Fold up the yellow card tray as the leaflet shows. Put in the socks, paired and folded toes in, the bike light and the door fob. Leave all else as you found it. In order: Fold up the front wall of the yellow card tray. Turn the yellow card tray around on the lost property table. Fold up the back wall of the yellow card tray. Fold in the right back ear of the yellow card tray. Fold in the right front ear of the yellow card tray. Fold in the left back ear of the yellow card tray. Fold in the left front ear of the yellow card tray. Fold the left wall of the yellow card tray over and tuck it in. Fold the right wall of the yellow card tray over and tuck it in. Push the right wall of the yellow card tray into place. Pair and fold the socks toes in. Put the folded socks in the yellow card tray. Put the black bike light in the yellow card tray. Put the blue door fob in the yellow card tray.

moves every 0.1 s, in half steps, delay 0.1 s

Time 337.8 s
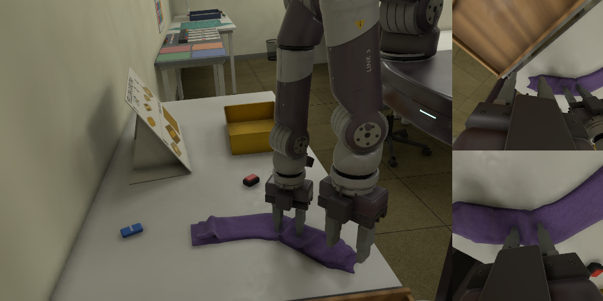C527 R527639415500600500410500544039e541514423 L545613369500600500433500574046e544486369

hold
hold
hold
R502506502500500500495
hold
R504504502
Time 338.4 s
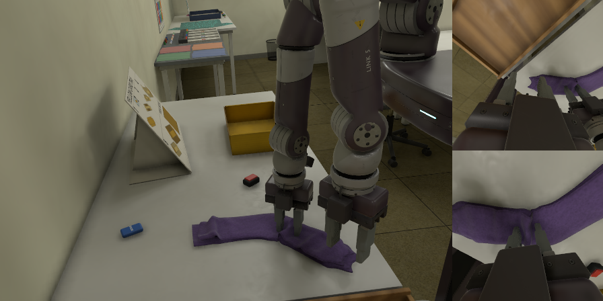C527 R527639415500600500410500544031e541514423 L545613369500600500433500574046e544486369

hold
R502504502500500500496
hold
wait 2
R502506502500500500496
hold
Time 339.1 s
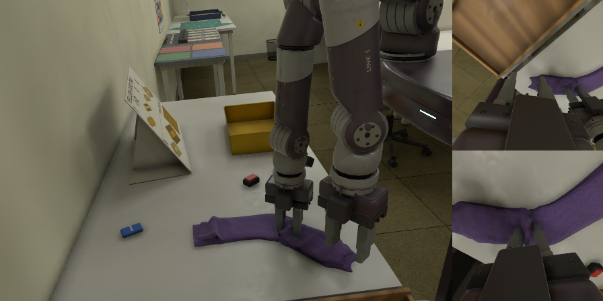C527 R527639415499600500410500544024e541514423 L545613369500600500433500574046e544486369

R504504502
hold
R502504502500500500496
hold
R504506502
hold
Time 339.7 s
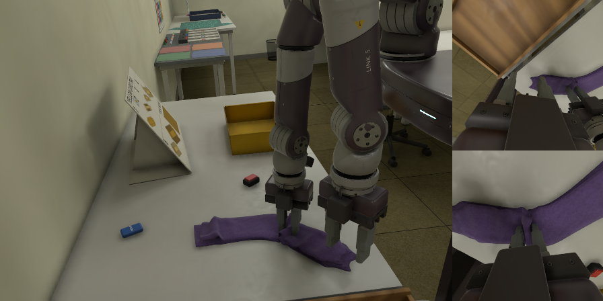C527 R527639415499600499410500544020e541514423 L545613369500600500433500574046e544486369

R502504502500500500495
hold
hold
hold
R504504502500502500496
hold
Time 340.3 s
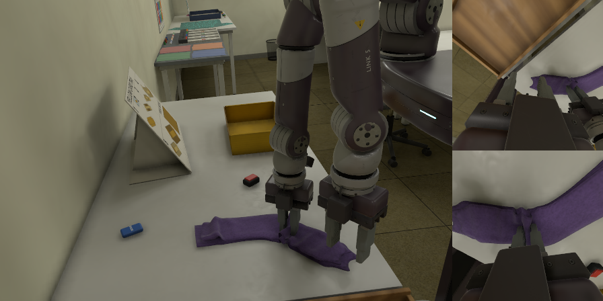C527 R527639415499600499410500544012e541514423 L545613369500600500433500574046e544486369

R502506502
hold
R504504502500500498496
hold
hold
hold
